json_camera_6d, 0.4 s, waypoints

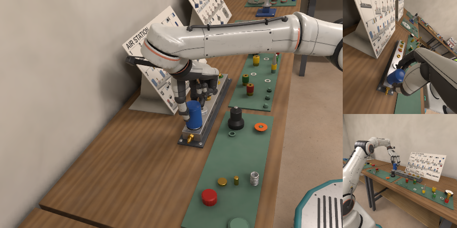R 62 -19 859, 13 80 58, 47 -57 68, 56, tips 21 28 177, 34 105 179, 8 105 178, -14 59 84, -31 56 77. Base. Camera 598, -13 -80 -58
{"arm": {"position": [0.062, -0.019, 0.859], "rotation": [-0.872, -0.188, 0.453, 0.473, -0.565, 0.676], "gripper": 0.056, "thumb": [0.021, 0.028, 0.177], "index": [0.034, 0.105, 0.179], "middle": [0.008, 0.105, 0.178], "ring": [-0.014, 0.059, 0.084], "little": [-0.031, 0.056, 0.077]}, "base": [0.000, 0.000, 0.000]}

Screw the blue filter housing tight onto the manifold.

{"arm": {"position": [0.063, -0.019, 0.858], "rotation": [-0.987, 0.050, 0.155, 0.095, -0.596, 0.797], "gripper": 0.056, "thumb": [0.021, 0.028, 0.177], "index": [0.034, 0.105, 0.179], "middle": [0.008, 0.105, 0.178], "ring": [-0.014, 0.057, 0.094], "little": [-0.030, 0.056, 0.082]}, "base": [0.000, 0.000, 0.000]}
